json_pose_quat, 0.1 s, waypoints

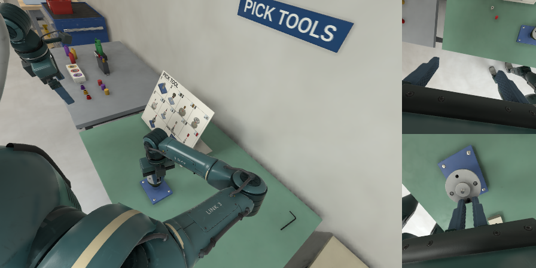R 393 -81 102, -1 0 -100, 73 -68 0, 14. L 404 254 379, 30 2 -95, -54 -82 -19, 110. Base. Camera 29 -320 747, 71 20 -68, 37 -92 11
{"right": {"position": [0.393, -0.081, 0.102], "rotation": [0.001, -0.917, -0.400, 0.003], "gripper": 0.014}, "left": {"position": [0.404, 0.254, 0.379], "rotation": [0.056, -0.944, 0.293, -0.140], "gripper": 0.110}, "base": [0.000, 0.000, 0.000]}

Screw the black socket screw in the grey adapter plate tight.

{"right": {"position": [0.398, -0.084, 0.102], "rotation": [0.003, -0.718, -0.696, 0.000]}, "left": {"position": [0.404, 0.254, 0.380]}}
